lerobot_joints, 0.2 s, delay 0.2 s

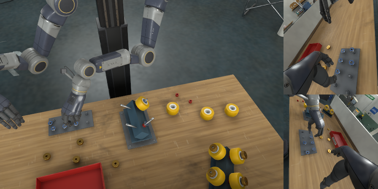R joints 69 44 -19 77 56 -114 -74, 389 -492 153, 0 0 -100, 71 70 0, 96, tips 15 -12 123, 21 106 124, 4 106 125, -13 107 122, -28 104 102. L joints -43 39 -24 66 2 -67 21, 399 -266 65, 0 0 -100, -70 71 0, 36, tips 14 -22 124, 24 -72 125, 7 -72 125, -10 -40 66, -21 -39 60. Torso joints 665. Base. Camera 1010 -122 870, -63 16 -76, 25 97 0
{"right_j1.pos": 69.4, "right_j2.pos": 43.6, "right_j3.pos": -19.4, "right_j4.pos": 76.7, "right_j5.pos": 56.0, "right_j6.pos": -113.5, "right_j7.pos": -74.2, "right_grip.pos": 100, "right_thumb_x.pos": 15.0, "right_thumb_y.pos": -12.0, "right_thumb_z.pos": 123.1, "right_index_x.pos": 21.1, "right_index_y.pos": 105.7, "right_index_z.pos": 124.2, "right_middle_x.pos": 4.0, "right_middle_y.pos": 106.2, "right_middle_z.pos": 125.3, "right_ring_x.pos": -12.5, "right_ring_y.pos": 106.7, "right_ring_z.pos": 121.6, "right_little_x.pos": -28.1, "right_little_y.pos": 104.4, "right_little_z.pos": 102.2, "left_j1.pos": -43.5, "left_j2.pos": 39.4, "left_j3.pos": -24.0, "left_j4.pos": 65.5, "left_j5.pos": 2.2, "left_j6.pos": -67.0, "left_j7.pos": 21.4, "left_grip.pos": 37, "left_thumb_x.pos": 14.5, "left_thumb_y.pos": -21.6, "left_thumb_z.pos": 124.1, "left_index_x.pos": 23.6, "left_index_y.pos": -71.9, "left_index_z.pos": 125.4, "left_middle_x.pos": 6.6, "left_middle_y.pos": -72.4, "left_middle_z.pos": 124.9, "left_ring_x.pos": -10.1, "left_ring_y.pos": -40.3, "left_ring_z.pos": 66.0, "left_little_x.pos": -21.4, "left_little_y.pos": -38.8, "left_little_z.pos": 59.8, "t1.pos": 664.8, "forward.pos": 0.0, "left.pos": 0.0, "turn_left.pos": 0.0}

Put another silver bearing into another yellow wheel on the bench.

{"right_j1.pos": 69.4, "right_j2.pos": 43.6, "right_j3.pos": -19.4, "right_j4.pos": 76.6, "right_j5.pos": 56.0, "right_j6.pos": -113.5, "right_j7.pos": -74.3, "right_grip.pos": 100, "right_thumb_x.pos": 14.9, "right_thumb_y.pos": -11.9, "right_thumb_z.pos": 123.1, "right_index_x.pos": 21.1, "right_index_y.pos": 105.6, "right_index_z.pos": 124.3, "right_middle_x.pos": 3.9, "right_middle_y.pos": 106.2, "right_middle_z.pos": 125.3, "right_ring_x.pos": -12.6, "right_ring_y.pos": 106.7, "right_ring_z.pos": 121.6, "right_little_x.pos": -28.2, "right_little_y.pos": 104.3, "right_little_z.pos": 102.2, "left_j1.pos": -44.0, "left_j2.pos": 38.1, "left_j3.pos": -24.2, "left_j4.pos": 61.8, "left_j5.pos": 1.4, "left_j6.pos": -61.9, "left_j7.pos": 22.5, "left_grip.pos": 37, "left_thumb_x.pos": 14.6, "left_thumb_y.pos": -21.7, "left_thumb_z.pos": 124.1, "left_index_x.pos": 23.5, "left_index_y.pos": -71.9, "left_index_z.pos": 125.4, "left_middle_x.pos": 6.6, "left_middle_y.pos": -72.4, "left_middle_z.pos": 124.9, "left_ring_x.pos": -10.2, "left_ring_y.pos": -40.4, "left_ring_z.pos": 66.0, "left_little_x.pos": -21.0, "left_little_y.pos": -39.3, "left_little_z.pos": 59.4, "t1.pos": 664.8, "forward.pos": -0.1, "left.pos": 0.1, "turn_left.pos": 0.0}
